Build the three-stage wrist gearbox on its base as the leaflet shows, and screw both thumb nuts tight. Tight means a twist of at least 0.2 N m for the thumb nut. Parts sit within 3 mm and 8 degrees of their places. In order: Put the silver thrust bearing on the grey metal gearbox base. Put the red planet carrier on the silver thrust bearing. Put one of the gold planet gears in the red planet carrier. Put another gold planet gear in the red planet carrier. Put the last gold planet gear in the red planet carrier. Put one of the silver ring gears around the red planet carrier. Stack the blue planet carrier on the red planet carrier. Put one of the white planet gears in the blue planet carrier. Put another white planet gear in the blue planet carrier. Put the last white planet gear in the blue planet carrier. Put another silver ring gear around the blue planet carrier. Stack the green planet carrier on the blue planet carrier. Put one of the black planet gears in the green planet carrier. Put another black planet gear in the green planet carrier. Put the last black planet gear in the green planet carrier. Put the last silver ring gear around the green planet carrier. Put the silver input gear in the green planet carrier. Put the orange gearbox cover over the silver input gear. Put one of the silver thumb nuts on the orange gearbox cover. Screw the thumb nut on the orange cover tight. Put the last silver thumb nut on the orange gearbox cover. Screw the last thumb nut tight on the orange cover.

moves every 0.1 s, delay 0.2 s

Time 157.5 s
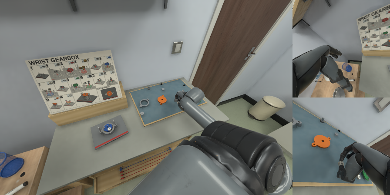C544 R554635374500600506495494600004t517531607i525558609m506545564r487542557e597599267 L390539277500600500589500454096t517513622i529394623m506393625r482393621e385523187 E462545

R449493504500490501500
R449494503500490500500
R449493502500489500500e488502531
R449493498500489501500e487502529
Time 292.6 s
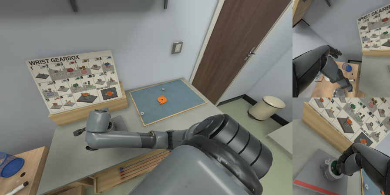C544 R441624324498600506459494591002t517536623i524553625m506556624r486543557e533618298 L390540277500600500589500454096t517513622i529394623m506393625r482393621e386523187 E462545

R500501499
R500502500
R500503500
R500505500t501509497m500494497
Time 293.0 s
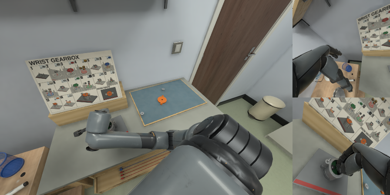C544 R441625324498600506459493591002t517536623i524553625m506556624r486543557e534618298 L390540277500600500589500454096t517513622i529394623m506393625r482393621e386523187 E462545

R500500500t501510496i500494497
Rt501511496
Rm500494497
hold
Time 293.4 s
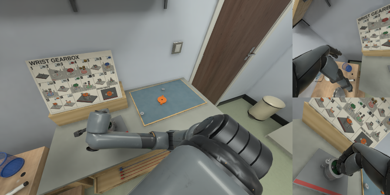C544 R441625324498600506459493591002t517536623i524553624m506556624r486543557e534618298 L390540278500600500589500454096t517513622i529394623m506393625r482393621e385523187 E462545

hold
hold
Rt501509498i500496499m500495498
Rt501508498
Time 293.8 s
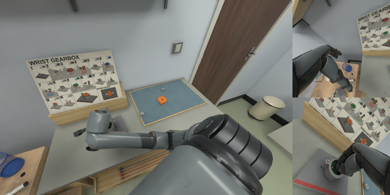C544 R441625324498600506459494591001t517536623i524553624m506556624r486543557e534618298 L390540277500600500589500454096t517513622i529394623m506393625r482393621e386523187 E462545

R499500501
R499500502
R501500502
R503501500
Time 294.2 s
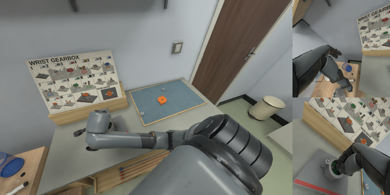C544 R441625324498600506459494591002t517536623i524553624m506556624r486543557e534618298 L390540277500600500589500454096t517513622i529394623m506393625r482393621e386523187 E462545

R503501498
hold
R500501497t500510497i500495498
R499501497t500509497
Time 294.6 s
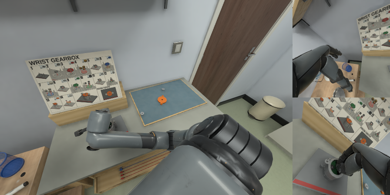C544 R442625324498600506459493591002t517536623i524553624m506556624r486543557e534618297 L390540278500600500589500454096t517513622i529394623m506393625r482393621e386523187 E462545

R498501498t500511497m500494498
R497500500t501512496i500494498m500493497
R497501502t501513496
R498501503t501510497i500495498m500494497
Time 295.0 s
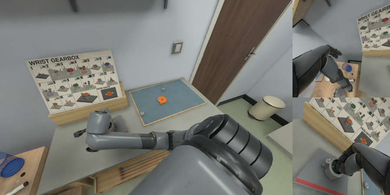C544 R442625323498600506459493591002t517536623i524553624m506556624r486543557e534618297 L390540277500600500589500454096t517513622i529394623m506393625r482393621e386523187 E462545

R500500503t501509497
R502499502t500508497i500496498m500495498
R503499501
R503500501
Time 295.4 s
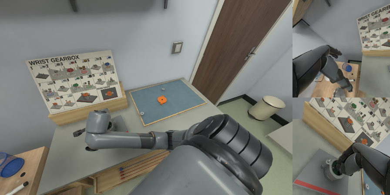C544 R441625324499600506459494591001t517536623i524553624m506556624r486543557e533618297 L390540277500600500589500454096t517513622i529394623m506393625r482393621e386523187 E462545

hold
hold
R500500500
R500499500
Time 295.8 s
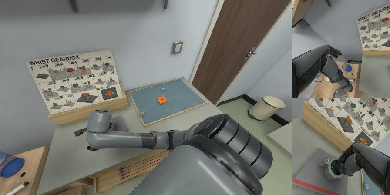C544 R442625325498600506459494591002t516536623i524553624m506556624r486543557e534618298 L390540278500600500589500454096t517513622i529394623m506393625r482393621e386523187 E462545

hold
R501499500
hold
R500499500
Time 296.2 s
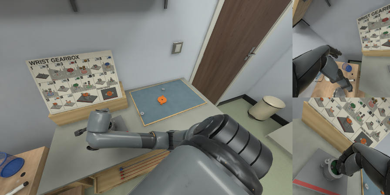C544 R442625325498600506459494591002t516536623i524553624m506556624r486543557e534618297 L390540277500600500589500454096t517513622i529394623m506393625r482393621e386523187 E462545

hold
hold
hold
R500500499
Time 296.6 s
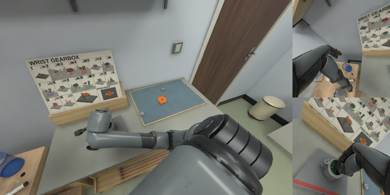C544 R442625325498600506459494591002t516536623i524553624m506556624r486543557e534618297 L390540277500600500589500454096t517513622i529394623m506393625r482393621e386523187 E462545

R499500498
R499500498
R499500499
R500501500
R500502500
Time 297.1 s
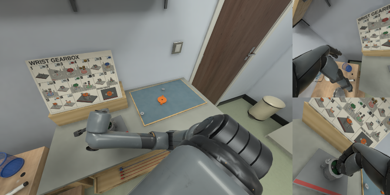C544 R441625324498600506459494591002t516536623i524553624m506556624r486543557e534618297 L390540277500600500589500454096t517513622i529394623m506393625r482393621e386523187 E462545

R500503500t501508498i500497499m500494497
R500504500
R500504500
R501504500
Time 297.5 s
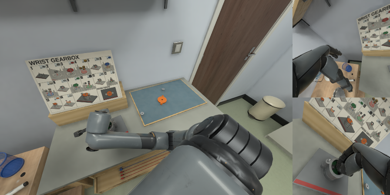C544 R441626324498600506459494591002t516536623i524553624m506556624r486543557e534618297 L390540277500600500589500454096t517513622i529394623m506393625r482393621e386523187 E462545

R501503500
hold
hold
R500501500t500504499i500498500m500497499
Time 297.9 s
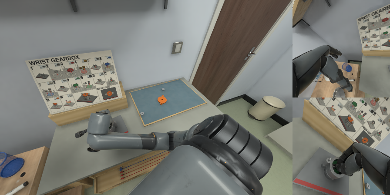C544 R441627324498600506459494591002t517536623i524553624m506556624r486543557e535618297 L390540277500600500589500454096t517513622i529394623m506393625r482393621e386523187 E462545

Rt499500500i500499500m500499500
Rt500499500i500501500m500501500
Rt500498500i500502500m500502500
Rt500498500i500503500m500503500
Rt500497500i500504500m500503500
Rt500492500i501513500m500510500r500499504
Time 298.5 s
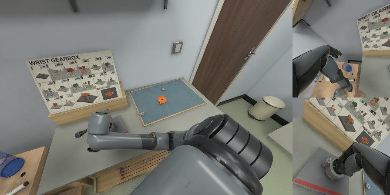C544 R441627324498600506459494591005t517534623i524554624m506557624r486543557e535618297 L390540277500600500589500454096t517513622i529394623m506393625r482393621e386523187 E462545

Rt500491500i501514500m500511500r500498506
Rt500493500r500497507
Rr500499505
Rr500500504
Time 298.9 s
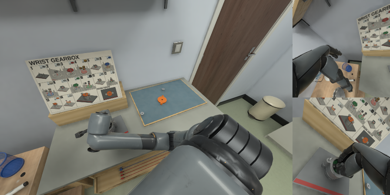C544 R441628324498600506459494591021t517527623i525564624m506566624r487541560e535618297 L390540277500600500589500454096t517513622i529394623m506393625r482393621e386523187 E462545

hold
R500494500r500500502
R500483500
R502475502500499500500
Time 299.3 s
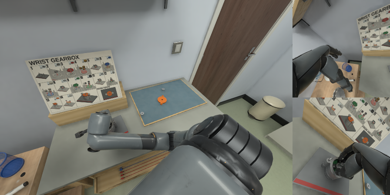C544 R441627324498600506459494591029t516524623i526570624m506570624r487540565e535618297 L390540277500600500589500454096t517513622i529394623m506393625r482393621e386523187 E462545

R506473506
R513478515500498500500
R521485527499497500500
R528494535499497499500e524496511
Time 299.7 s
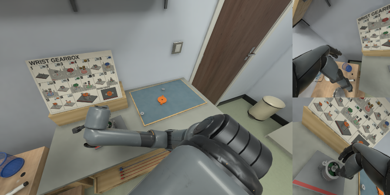C544 R443618325498600506459494591029t516524623i526570624m506570624r487540566e532617299 L390540278500600500589500454096t517513622i529394623m506393625r482393621e386523187 E462545

R532501538500497499500e531496509
R533504539500497500500e533497504
R532506538500497500500e532496502
R533507537500497500500
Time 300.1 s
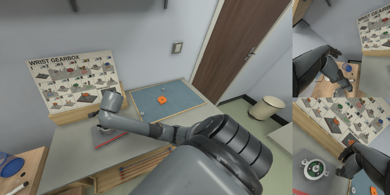C544 R453615339499600505454495589029t516524623i526570624m506570624r487540566e541616303 L390540277500600500589500454096t517513622i529394623m506393625r482393621e386523186 E462545

R535507537500497500500
R537507535500498500500
R538507533500497499500
R540508531500497499500
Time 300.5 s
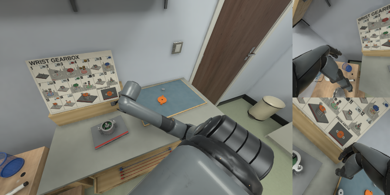C544 R468617356498600504450496586029t516524623i526570624m506570624r487540566e555614303 L390540277500600500589500454096t517513622i529394623m506393625r482393621e386523187 E462545

R542507529500497500500
R543507526500497500500
R544507524500497500500
R546508522500497499500
